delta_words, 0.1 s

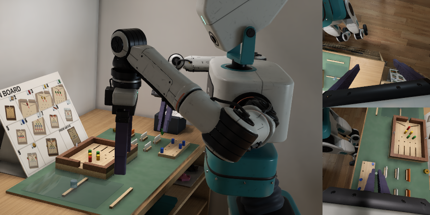R 47 632 1934, -13 92 -36, -93 1 37, 10. L -57 444 1134, 0 100 0, -2 0 -100, 128. Base. Camera 733, 2 27 96, 100 -7 0

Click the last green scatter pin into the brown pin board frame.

R left 41 near 34 tipaway 0 close 10 L right 0 B500500500
